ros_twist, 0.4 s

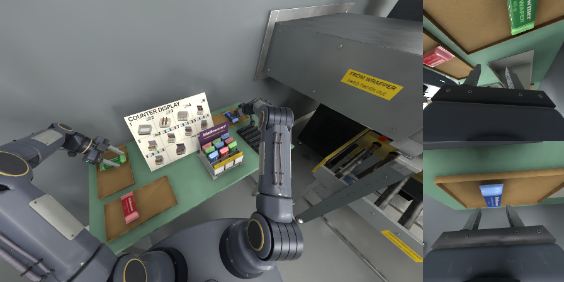R 750 -392 932, 68 21 -71, -30 96 0, 57. L 536 301 972, -3 -52 -85, 97 -21 10, 56. Base. Camera 49 -22 1535, 63 -18 -75, -27 -96 0

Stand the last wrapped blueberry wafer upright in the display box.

right_twist: {linear: {x: 0.000, y: 0.001, z: 0.001}, angular: {x: 0.00, y: 0.00, z: 0.00}}
right_gripper: {position: 0.057}
left_twist: {linear: {x: 0.097, y: 0.216, z: -0.069}, angular: {x: -0.45, y: 0.21, z: 0.82}}
left_gripper: {position: 0.056}
cmd_vel: {linear: {x: 0.000, y: 0.000}, angular: {z: 0.000}}
